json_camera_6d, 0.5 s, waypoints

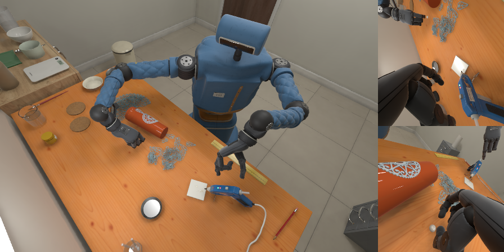R -266 80 869, -5 59 81, 94 29 -15, 7, tips 17 30 108, 25 62 109, 6 44 75, -13 40 67. L 147 174 647, 3 99 11, 96 0 -30, 46, tips 17 -4 123, 27 -88 125, 6 -44 74, -13 -40 66. Camera 789, 5 -59 -81
{"right": {"position": [-0.266, 0.080, 0.869], "rotation": [0.327, -0.756, 0.568, 0.944, 0.292, -0.155], "gripper": 0.007, "thumb": [0.017, 0.030, 0.108], "index": [0.025, 0.062, 0.109], "middle": [0.006, 0.044, 0.075], "ring": [-0.013, 0.040, 0.067]}, "left": {"position": [0.147, 0.174, 0.647], "rotation": [0.294, -0.112, 0.949, 0.955, -0.002, -0.296], "gripper": 0.046, "thumb": [0.017, -0.004, 0.123], "index": [0.027, -0.088, 0.125], "middle": [0.006, -0.044, 0.074], "ring": [-0.013, -0.040, 0.066]}}

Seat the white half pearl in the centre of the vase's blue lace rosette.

{"right": {"position": [-0.269, 0.093, 0.884], "rotation": [0.327, -0.755, 0.568, 0.944, 0.292, -0.155], "gripper": 0.007, "thumb": [0.017, 0.030, 0.108], "index": [0.025, 0.062, 0.109], "middle": [0.006, 0.044, 0.075], "ring": [-0.013, 0.040, 0.067]}, "left": {"position": [0.147, 0.175, 0.647], "rotation": [0.294, -0.112, 0.949, 0.955, -0.002, -0.296], "gripper": 0.046, "thumb": [0.017, -0.003, 0.123], "index": [0.028, -0.088, 0.125], "middle": [0.006, -0.044, 0.073], "ring": [-0.013, -0.040, 0.066]}}
